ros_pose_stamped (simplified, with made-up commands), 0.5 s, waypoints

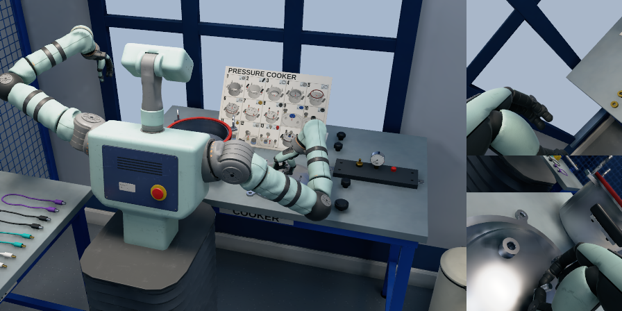R 398 -312 875, 0 0 -100, -17 98 0, 0, tips 15 30 90, 16 46 92, 6 38 53. L 464 378 1142, 0 0 -100, -100 0 0, 37, tips 13 -15 105, 20 -64 106, 5 -64 105. Base. Camera -1162 -621 1924, 81 26 -52, 29 -96 -1
right_pose: {position: {x: 0.3978, y: -0.3119, z: 0.8755}, orientation: {x: -0.088, y: 0.996, z: 0.002, w: 0.002}}
right_gripper: {position: 0.0000}
right_thumb: {thumb_x: 0.0149, thumb_y: 0.0304, thumb_z: 0.0904}
right_index: {index_x: 0.0157, index_y: 0.0457, index_z: 0.0921}
right_middle: {middle_x: 0.0057, middle_y: 0.0377, middle_z: 0.0528}
left_pose: {position: {x: 0.4640, y: 0.3778, z: 1.1425}, orientation: {x: -0.708, y: 0.707, z: 0.000, w: 0.002}}
left_gripper: {position: 0.0368}
left_thumb: {thumb_x: 0.0129, thumb_y: -0.0147, thumb_z: 0.1047}
left_index: {index_x: 0.0202, index_y: -0.0640, index_z: 0.1055}
left_middle: {middle_x: 0.0050, middle_y: -0.0641, middle_z: 0.1055}
base: {forward: 0.0000, left: 0.0000, turn_left: 0.000}

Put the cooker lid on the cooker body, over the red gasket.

right_pose: {position: {x: 0.3985, y: -0.3130, z: 0.8992}, orientation: {x: -0.088, y: 0.996, z: 0.001, w: 0.002}}
right_thumb: {thumb_x: 0.0178, thumb_y: 0.0513, thumb_z: 0.0754}
right_index: {index_x: 0.0206, index_y: 0.0247, index_z: 0.0741}
right_middle: {middle_x: 0.0057, middle_y: 0.0374, middle_z: 0.0531}
left_pose: {position: {x: 0.4644, y: 0.3765, z: 1.1428}, orientation: {x: -0.708, y: 0.707, z: 0.000, w: 0.002}}
left_gripper: {position: 0.0365}
left_thumb: {thumb_x: 0.0131, thumb_y: -0.0150, thumb_z: 0.1047}
left_middle: {middle_x: 0.0050, middle_y: -0.0640, middle_z: 0.1054}
